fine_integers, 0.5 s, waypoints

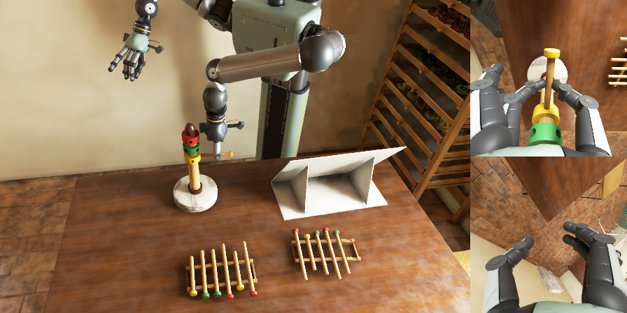R 537 -295 403, 50 0 -87, 82 31 47, 48, tips 0 -34 145, 23 32 146, 0 31 147, -23 102 129. L 527 81 220, 0 0 -100, 76 66 0, 6, tips 0 13 144, 23 -78 145, 0 -11 146, -23 -84 143. Base. Camera 1223 644 1036, -60 -42 -68, -59 81 2
53653,-29492,40330,15746,21829,4198,4756,0,-3384,14453,2303,3190,14636,0,3142,14692,-2303,10223,12909,52680,8072,22002,-13019,-28543,31,647,0,1330,14415,2303,-7775,14470,0,-1087,14602,-2303,-8407,14307,0,0,0

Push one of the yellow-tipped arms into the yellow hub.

53668,-29519,40319,15744,21829,4191,4771,0,-3360,14455,2303,3167,14707,0,3177,14698,-2303,10137,12975,52719,8051,22010,-13022,-28547,31,833,0,1435,14416,2303,-7782,14463,0,-1191,14604,-2303,-8455,14324,-49,13,-2
